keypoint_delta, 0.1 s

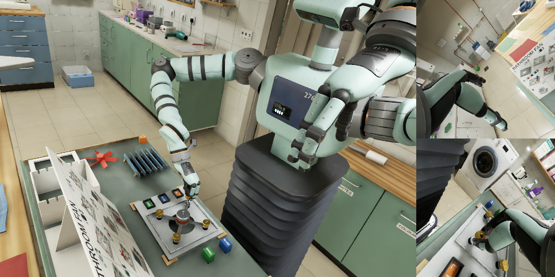R 22 590 641, 0 100 0, 58 0 -81, 9, tips 15 23 104, 14 51 106, 5 38 53. L 151 144 262, 0 100 0, 76 0 65, 81, tips 13 10 103, 18 -89 104, 3 -90 105. Base. Camera 1512, 7 51 86, 99 -14 0

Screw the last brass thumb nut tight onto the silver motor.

R499500501504501493494501506t500513497i502487496m500500500 L500500500 B500500500
